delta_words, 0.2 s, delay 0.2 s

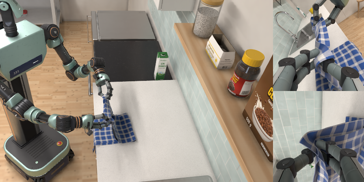R -54 1101 938, 90 25 35, -23 97 -9, 0, tips 0 -7 146, 12 4 148, -12 5 147. L -74 1095 1109, 32 33 -89, -77 64 -3, 0, tips 0 6 146, 12 -6 147, -12 -5 148. Camera 2194, 6 68 73, 100 -9 0

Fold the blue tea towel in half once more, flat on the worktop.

R left 7 down 3 near 2 tipaway 0t500519490i500484491m500486493 L left 4 down 2 cw 1 tipright 1 open 1t500480490i500516493m500517492
